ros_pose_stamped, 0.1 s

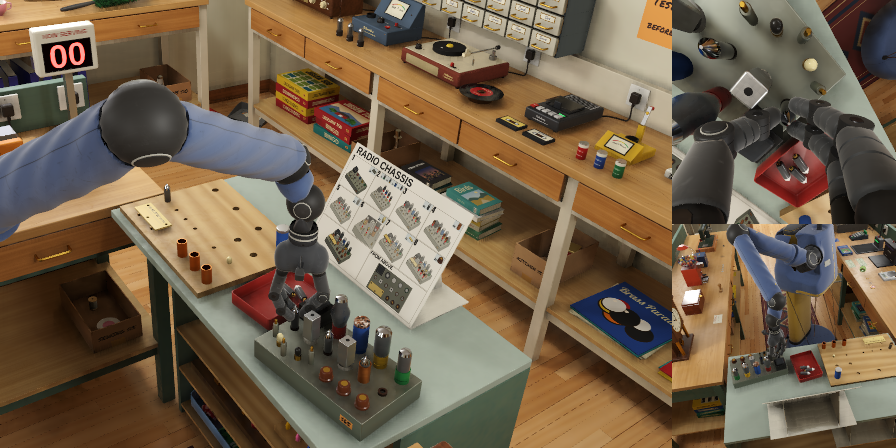R 247 -867 104, -2 2 -100, 1 100 2, 7, tips 0 -15 177, 15 15 178, -15 14 178. Base. Camera -1025 -982 1127, 85 3 -53, 8 -99 6
pose: {position: {x: 0.2469, y: -0.8667, z: 0.1035}, orientation: {x: -0.003, y: -1.000, z: -0.008, w: 0.012}}
gripper: {position: 0.0066}
thumb: {thumb_x: 0.0000, thumb_y: -0.0146, thumb_z: 0.1768}
index: {index_x: 0.0152, index_y: 0.0146, index_z: 0.1782}
middle: {middle_x: -0.0152, middle_y: 0.0143, middle_z: 0.1784}
base: {forward: 0.0000, left: 0.0000, turn_left: 0.000}

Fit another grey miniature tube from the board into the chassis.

pose: {position: {x: 0.2472, y: -0.8669, z: 0.1087}, orientation: {x: -0.003, y: -1.000, z: -0.008, w: 0.012}}
gripper: {position: 0.0000}
thumb: {thumb_x: 0.0000, thumb_y: -0.0122, thumb_z: 0.1758}
index: {index_x: 0.0152, index_y: 0.0115, index_z: 0.1771}
middle: {middle_x: -0.0152, middle_y: 0.0122, middle_z: 0.1773}
